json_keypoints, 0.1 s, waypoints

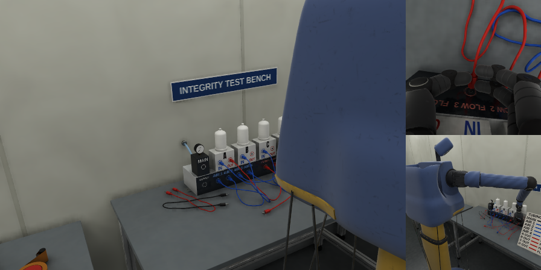R 738 -546 47, 12 0 -99, 4 100 1, 4, tips 0 -15 159, 15 12 159, -15 13 161. Base. Camera -361 719 799, 79 -52 -32, -57 -82 -6
{"arm": {"points": [723.7, -546.1, 166.1, 737.2, -558.1, 46.9, 738.1, -533.8, 47.0], "thumb": [0.0, -14.6, 158.7], "index": [15.2, 11.6, 159.5], "middle": [-15.2, 12.9, 160.6]}, "base": [0.0, 0.0, 0.000]}

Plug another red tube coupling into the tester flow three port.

{"arm": {"points": [727.2, -546.9, 166.3, 740.9, -556.8, 47.1, 741.6, -536.8, 47.2], "thumb": [0.0, -0.4, 149.9], "index": [15.2, 0.8, 154.0], "middle": [-15.2, -0.6, 153.5]}, "base": [0.1, 0.0, 0.000]}
